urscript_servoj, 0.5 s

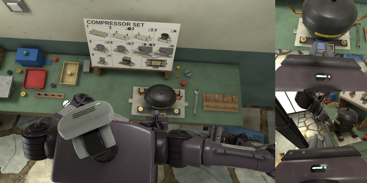R joints 21 110 -97 107 6 67 -157, 175 -368 190, 19 90 -40, 98 -21 0, 24. L joints 41 -9 -113 89 15 -97 -83, 288 -186 100, 67 -2 -74, -2 -100 1, 27. Torso joints 882. Base. Camera -10 -103 1339, 32 2 -95, 5 -100 0
servoj([0.3743, 1.9262, -1.6958, 1.8747, 0.1046, 1.1622, -2.7478]) # right
rq_move(199) # right
servoj([0.7093, -0.1619, -1.9689, 1.5483, 0.2675, -1.6910, -1.4495]) # left
rq_move(193) # left
set_torso([0.882])
set_base([0.000, 0.000, 0.0000])

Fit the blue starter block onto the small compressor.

servoj([0.7060, -0.1620, -1.9704, 1.5384, 0.2664, -1.6826, -1.4476]) # left
rq_move(214) # left
set_base([0.000, 0.000, -0.0001])
